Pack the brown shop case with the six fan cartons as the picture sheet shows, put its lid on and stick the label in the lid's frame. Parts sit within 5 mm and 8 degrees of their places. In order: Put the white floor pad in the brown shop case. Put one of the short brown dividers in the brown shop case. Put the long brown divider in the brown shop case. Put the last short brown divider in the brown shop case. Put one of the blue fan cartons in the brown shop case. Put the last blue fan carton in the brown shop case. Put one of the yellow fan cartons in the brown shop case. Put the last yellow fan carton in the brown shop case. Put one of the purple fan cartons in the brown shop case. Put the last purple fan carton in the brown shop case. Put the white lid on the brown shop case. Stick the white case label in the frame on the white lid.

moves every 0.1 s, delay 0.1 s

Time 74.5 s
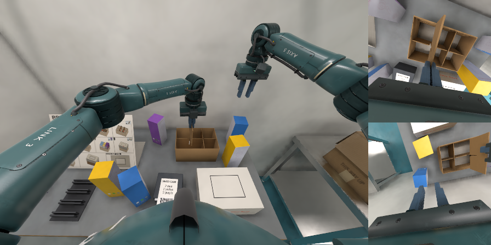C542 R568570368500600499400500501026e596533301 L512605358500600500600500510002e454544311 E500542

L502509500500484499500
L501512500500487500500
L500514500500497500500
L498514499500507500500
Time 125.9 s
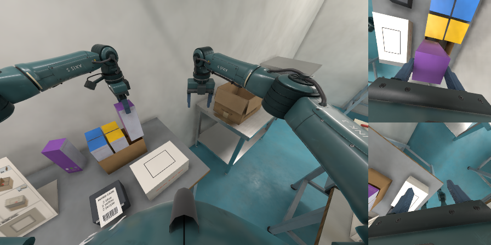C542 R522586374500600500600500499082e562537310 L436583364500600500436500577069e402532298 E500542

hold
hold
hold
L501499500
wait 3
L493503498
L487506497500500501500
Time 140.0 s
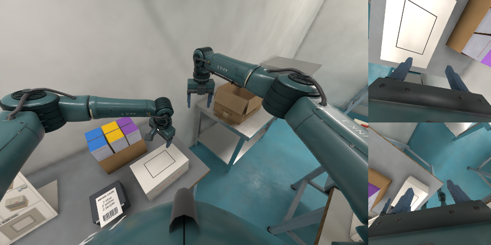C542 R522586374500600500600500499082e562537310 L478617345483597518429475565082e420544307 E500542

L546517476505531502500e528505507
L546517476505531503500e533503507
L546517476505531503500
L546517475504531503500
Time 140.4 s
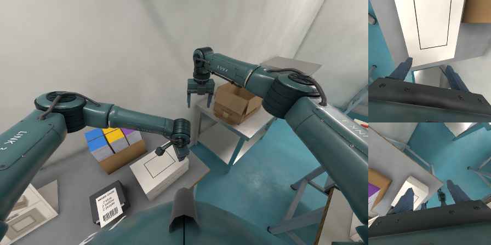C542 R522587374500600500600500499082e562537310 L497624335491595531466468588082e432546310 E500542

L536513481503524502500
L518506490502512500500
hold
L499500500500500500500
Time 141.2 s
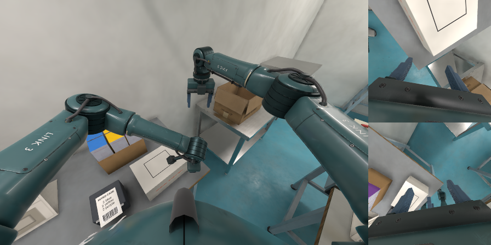C542 R522586374500600500600500499082e562537310 L511629327499593538498462593082e443549311 E500542

B500500524
B499500537
B499500549
L500500500 B499499559
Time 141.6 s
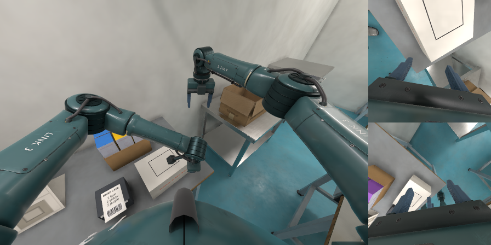C542 R522586374500600500600500499082e562537310 L511629327499593538498462593082e443549311 E500542

B499499567
B498500573
B498500577
B499499579
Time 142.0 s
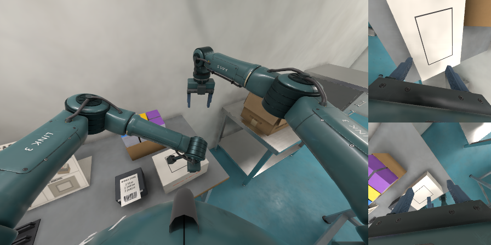C542 R522586374500600500600500499082e562537310 L511629327499593538498462593082e443549311 E500542

B499499578
B499500575
B498500569
B498500563
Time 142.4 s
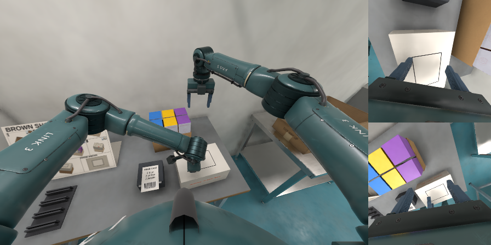C542 R522586374500600500600500499082e562536310 L511629327499593538498462593082e443549311 E500542

B499499554
B500499543
B500500531
B499500518
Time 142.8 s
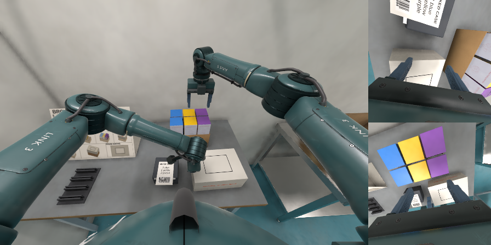C542 R522586374500600500600500499082e562537310 L512629327499593538498462593082e443549311 E500542

hold
hold
hold
hold
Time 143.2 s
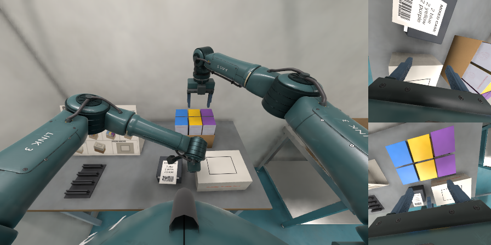C542 R522586374500600500600500499082e562537311 L511629327499593538498462593082e443549311 E500542

hold
hold
hold
L498502501
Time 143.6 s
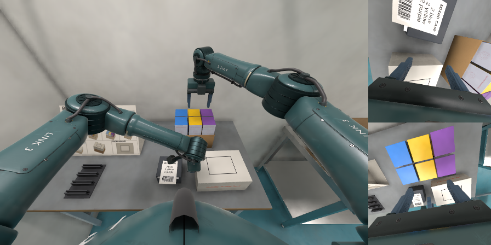C542 R522586374500600500600500499082e562537310 L511629327499593538498462593082e443549311 E500542

R502501499500501500500 L496504502500499500500
R513509491502509502500
R525518483504518504500
R535523477504523505500
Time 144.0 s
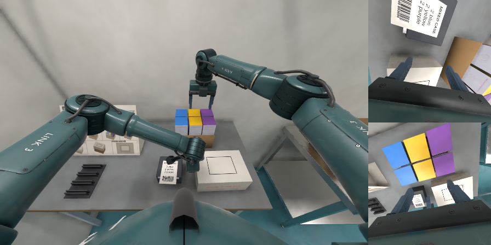C542 R526589371499600502600502491082e568537310 L511630327499593538497462593082e443549311 E500542

R537526473504526505500
R538528472505528506500
R539528472505528506500
R541528471505528506500
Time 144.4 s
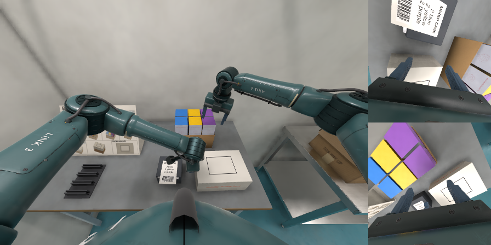C542 R541600360493599512588512455082e594544302 L511630327499593538497462593082e443549311 E500542

R540528472505528506500
R539528472505528506500
R539528472504528506500
R540528472504528506500
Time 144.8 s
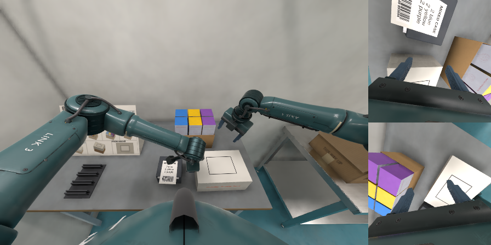C542 R557612348492597523562523425082e615550287 L510630327499593538497462593082e442549311 E500542

R541528473505527506500
R541528473505527505500
R541528473505528505500
R534524476504524505500
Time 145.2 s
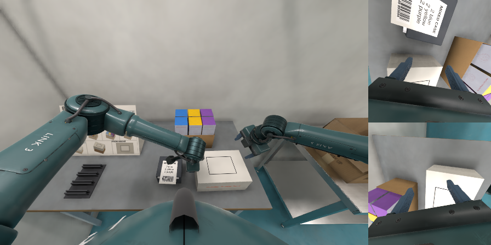C542 R575624336495594533526533409082e627553269 L510630327499593538497462593082e442549311 E500542

R525517482503517504500
R514510490502510502500
hold
R501501500
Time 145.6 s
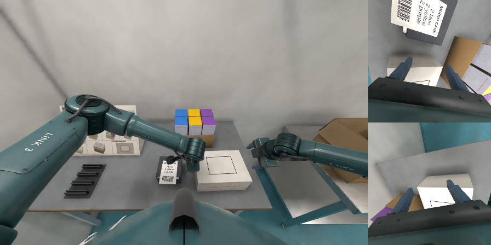C542 R584630329499593538503538408082e632553257 L510630327499593538497462593082e442549311 E500542

hold
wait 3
R501500500
hold
hold
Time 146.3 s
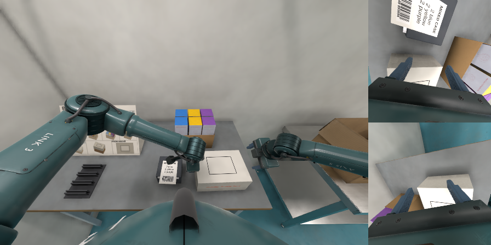C542 R584630330499593538504538407082e632553257 L510630327499593538497462593082e442549311 E500542

hold
R500517500500501500500e497504506 L501516500
R499534500e494510511 L502533500
R498542500 L502540500
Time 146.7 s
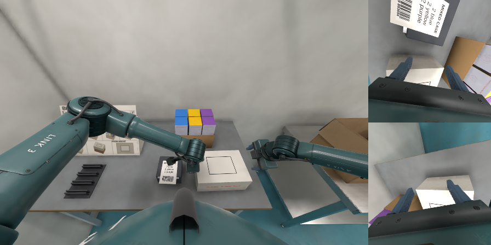C542 R584635330499593538503538407082e632554258 L511635327499593538497462593082e443551311 E500542

R497539499 L503537501
R494531499 L507529500
R491521499 L510519500
R491510500 L509509501
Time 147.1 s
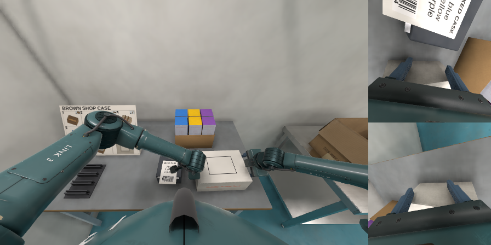C542 R582650329499593538503538407082e629560262 L513649327498593538497462593082e447561309 E500542

R492503500 L507503501499499500500
hold
R495500500499500501500
hold
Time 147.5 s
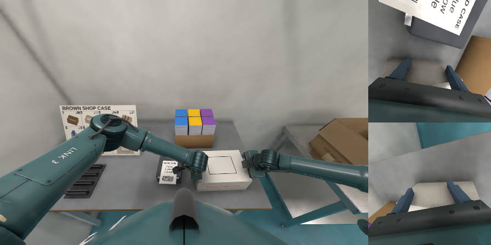C542 R581651329500593538503538407082e627562264 L514650328498593537496463593082e450563308 E500542

R495499500500500501500
hold
R495499500 L504499499
R495496501 L504497500
R493482504 L502482504
R491466508 L499466508
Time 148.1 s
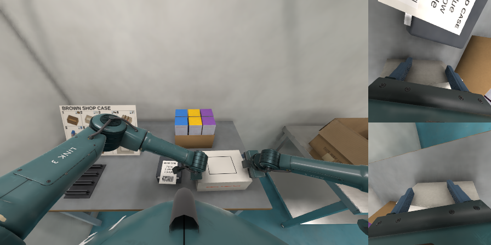C542 R581651329499593537502537407082e628562264 L514650328498593537496463593082e450563308 E500542

R489457511e502485504 L498457511
R489456511e501484506 L498456511500500500500
R490456511 L498456511
R490456511 L498456511
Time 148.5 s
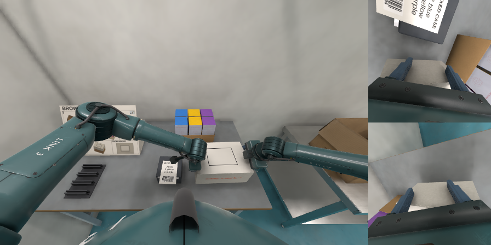C542 R579636333499593537502537407082e629556264 L513635332498593537497463593082e445553311 E500542

R490455511 L498456511
R490456511500499500500 L497456511
R490456511 L497456511
R490456511 L497456512e495474499
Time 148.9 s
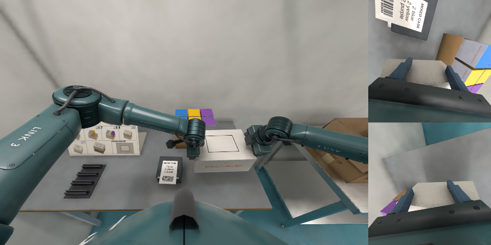C542 R577618338499593537502537407082e629552266 L510617337499593537497463593082e440542311 E500542

R489458513 L496458514e494474498
R487461517 L494460518
R483469525e486490525 L490468526
R479477532 L487477533
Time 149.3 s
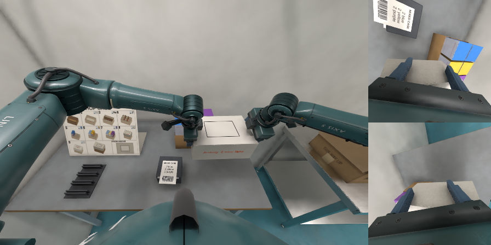C542 R574601344499593537502537407082e627548271 L507600343499593537497463593082e436533311 E500542

R477488536 L485488537
R476494538 L484494539
R475498538 L484498539
R475498539501500500500 L483498540
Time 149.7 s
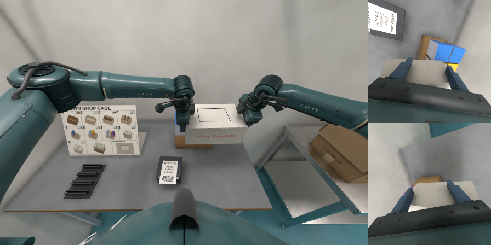C542 R567595359499593536501536407082e618546284 L500594358499593537497463593082e432531310 E500542

R474499539 L484499540
R475499539 L484499540500500500500
R475501538 L485501539
R476503537 L486503537
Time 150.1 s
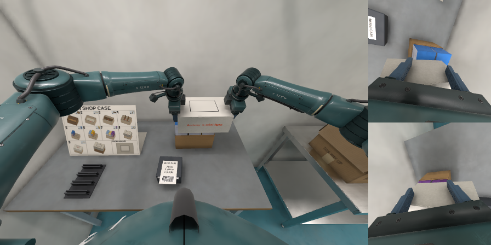C542 R559596375500593536501536407082e604547296 L492594375499593537498463593082e432534310 E500542

R479504530 L489505530
R483504521 L494504521
R489502510 L499502510
R493500503
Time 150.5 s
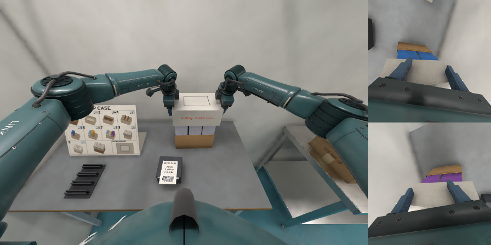C542 R552598388500593537501537407082e591548303 L485597387499593537498463593082e437538311 E500542

L505499500
hold
hold
R495501502500500501500 L506501503500500500500
R496506503 L507505506500501500500
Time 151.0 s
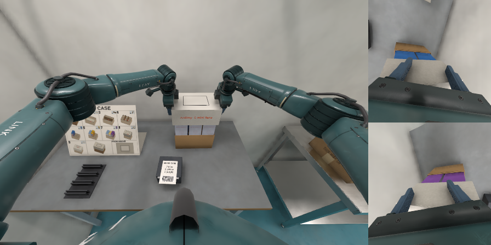C542 R552598389500593537501537407082e590548304 L485597388499593537498463593082e437538311 E500542

R496514502500500500500 L507514505
R495522501 L506523502
R494530500 L505530500
R494535499 L505535499
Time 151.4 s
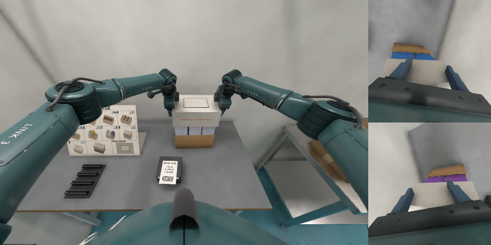C542 R553604390500593537499537407082e588551304 L485603391499593537499463593082e440542311 E500542

R494532499 L506532499
R494525499 L506525499
R493513499 L505513499
hold
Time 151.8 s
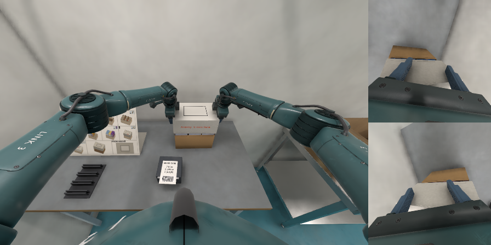C542 R553617390501593537499537407082e587557304 L485616390499593537499463593082e442549311 E500542

hold
hold
R495501500500498501500 L505501498500499500500
R496504500500497501500 L504504496500498500500
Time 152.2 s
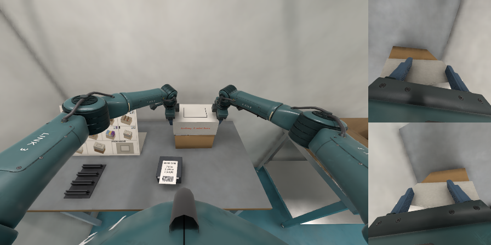C542 R553618390501593537499537407082e586557304 L485617390499593537499463593082e442549311 E500542

R496509500 L503509496
R496512499 L503512498
R496514499 L503514499
R496513500 L503513500
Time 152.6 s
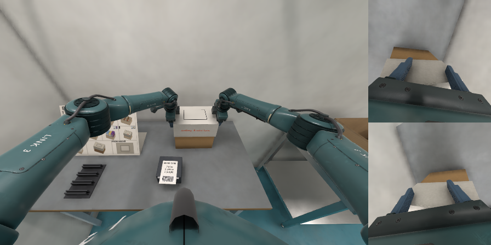C542 R553623390499593537501537407082e586559304 L486621389499593537498463593082e443551311 E500542

R496508500 L503508500
hold
hold
R503500499 L497500499
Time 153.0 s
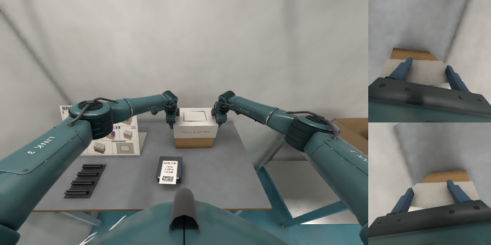C542 R553625391499593537501537407082e585561304 L485624390499593537498463593082e444553311 E500542

R508497500 L491496499
R510484501e509489499 L491482500500499500500
R504469500 L496466500
R501457499 L499453499
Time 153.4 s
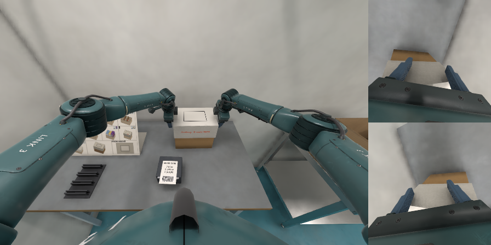C542 R555621390499593537501537407082e587559303 L483619389499593537497463593082e440551311 E500542

R501452499 L497448496499500500500
R503450496496500499500 L492451484495500500500
R505451490492500499500 L487458470491500500500
R509453483486500499500 L483466459488500500500
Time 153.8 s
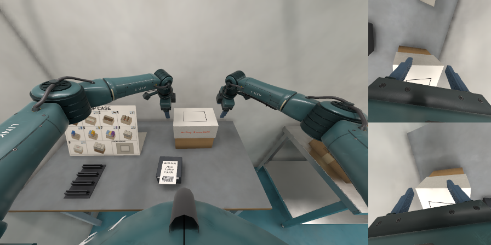C542 R556601389499594534501534406082e590550303 L481599385499594533497467594082e434540311 E500542

R513455477481500499500 L481471454486500500500
R514456474478500499500 L479473451485499500500
R513459475479500499500 L479473451485499499500
R508474484487499500500 L479473451486500499500
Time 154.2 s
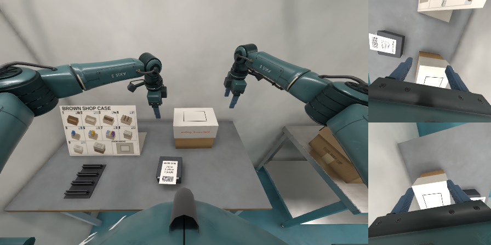C542 R561582379500600508501508400082e588539305 L473586366499599515497485599082e420532307 E500542

R503491494495500500500 L481475454486500500500e476486486
L488484470
R500501500 L496495489496500500500
L500501499498500500500
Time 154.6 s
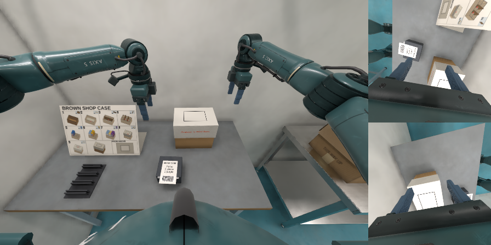C542 R562577377500600500501500400082e585535306 L466577351500600501497499600082e410526301 E500542

L500501500
hold
hold
B500501505
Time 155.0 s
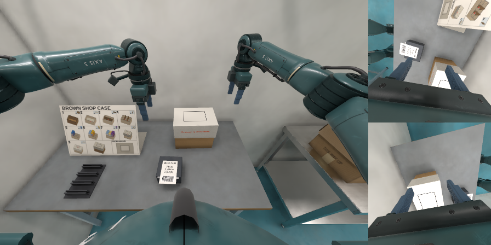C542 R562577377500600500501500400082e585535306 L466577350500600500497500600082e410526301 E500542

B501504513
B502507523
B502510532
B502513541
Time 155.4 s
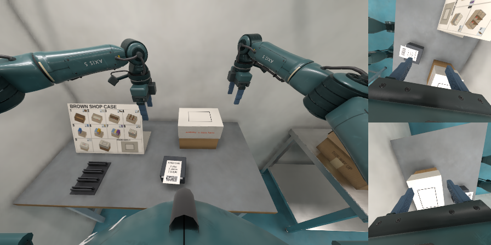C542 R562577377500600500501500400082e586535305 L466577350500600500497500600082e411526302 E500542

B503516549
B504518557
B504520564
B503521570
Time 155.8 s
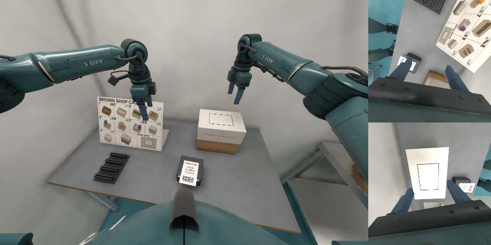C542 R562577377500600500501500400082e588535304 L466577350500600500497500600082e413526303 E500542

B503523574
B504524578
B504526582
B504526584
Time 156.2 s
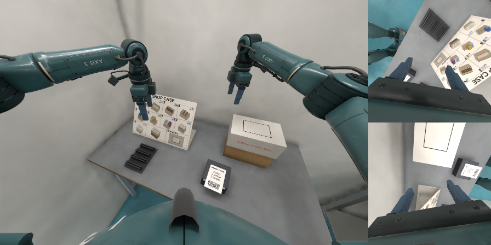C542 R562577377500600500501500400082e588535303 L466577350500600500497500600082e413526304 E500542

B504526584
B504526583
B504525581
B504524579
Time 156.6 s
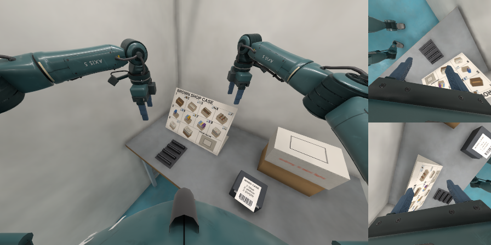C542 R562577377500600500501500400082e588535303 L466577350500600500497500600082e413526304 E500542

L500500500 B504523575
B504522570
B503520564
B503518558
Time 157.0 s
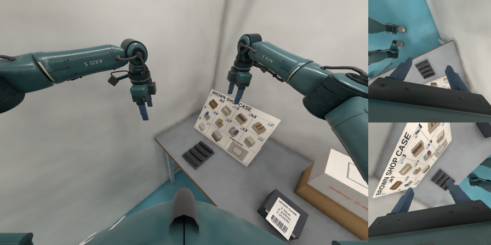C542 R562577377500600500501500400082e588535304 L466577351500600500497500600082e413526303 E500542

B503516551
B503513543
B502510534
B501508524
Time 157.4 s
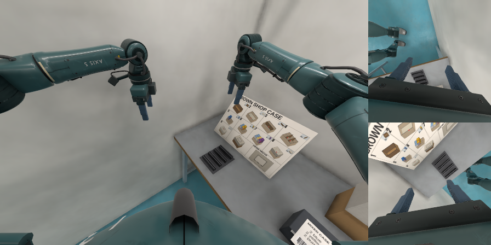C542 R562577377500600500501500400082e587535305 L466577351500600500497500600082e412526302 E500542

B501505515
hold
hold
hold
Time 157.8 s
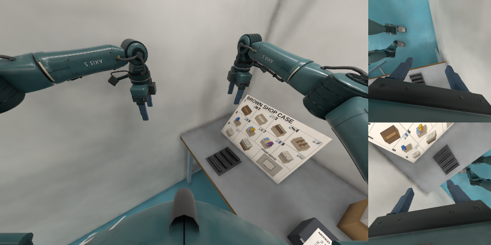C542 R562577377500600500501500400082e585535306 L466577351500600500497500600082e410526301 E500542

hold
hold
hold
hold
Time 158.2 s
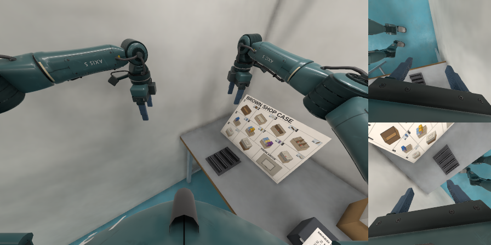C542 R562577377500600500501500400082e585535306 L466577351500600500497500600082e410526302 E500542

R500501498501498500488
R498505488503489501500
R498511477506479502500
R497514471507474503500
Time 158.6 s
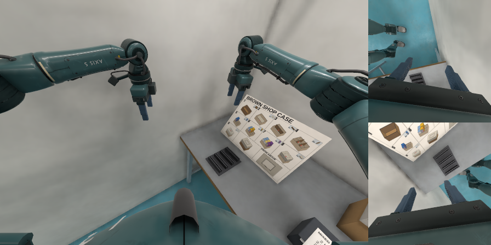C542 R562579373499600503512503401070e589536305 L466577351500600500497500600082e410526301 E500542

R496514469507473504500
R495513469506473504500
R496514468506473503500
R496514468506473503500
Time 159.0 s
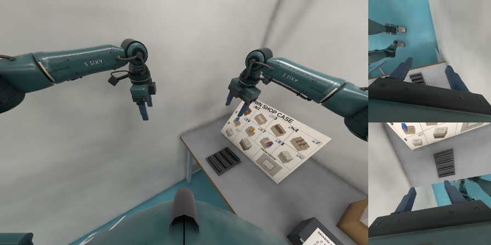C542 R560585361492599511549514414070e606542295 L466577351500600500497500600082e410526301 E500542

R495514468505473504500
R495514468503472504500
R495514467502472503500
R495514466502473503500
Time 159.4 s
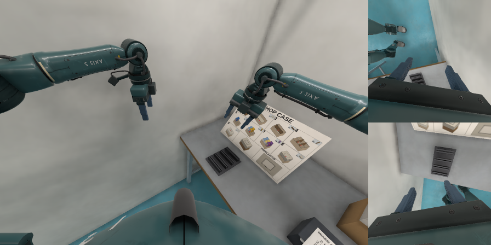C542 R558591347482598513577522441070e616547286 L466577351500600500497500600082e410526302 E500542

R495515466501473503500
R496515467501473503500
R496515466501472503500
R496514466500472504500
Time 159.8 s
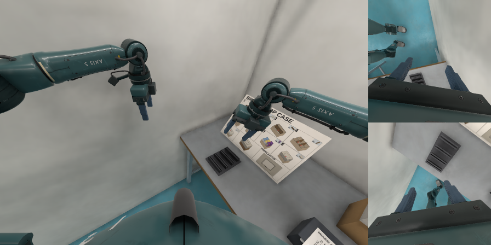C542 R555597333474596507593527476070e622550278 L466577351500600500497500600082e410526301 E500542

R496514466500472505500
R498514467500473505500
R501514467499473506500
R507513468497473507500
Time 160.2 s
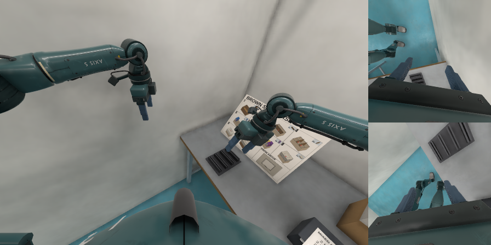C542 R554603318467594495593533515070e626552271 L466577351500600500497500600082e410526301 E500542

R512513470496473507500
R515513471495474508500
R517512472493474509500e505498490
R518512472491475509500e503501493
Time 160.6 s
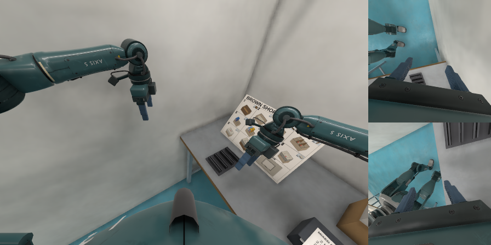C542 R559609306462589476577545545070e629553264 L466577351500600500497500600082e410526302 E500542

R518511473490475508500e500505498
R519511473489476508500e498507501
R519510473488476509500e497508503
R519510473487476508500e496507506
